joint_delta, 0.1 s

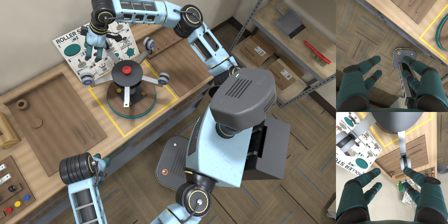R joints 113 28 -94 65 -78 80 98, 634 -135 1202, 36 21 -91, -50 86 0, 46, tips 18 -31 131, 19 31 131, -19 31 131, -19 -31 131. L joints 97 67 -74 116 -77 108 -35, 402 273 1124, 0 0 -100, 6 -100 0, 45, tips 18 30 131, 19 -31 131, -19 -31 131, -19 31 131. Torso joints 731. Base. Camera 217 240 1861, 5 -36 -93, -93 -36 9

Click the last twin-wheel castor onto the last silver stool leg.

R524628485599477523552501t500500500i500500500m500500500r500500500 L500501500500499500499499t500500500i500500500m500500500r500500500 B500500500
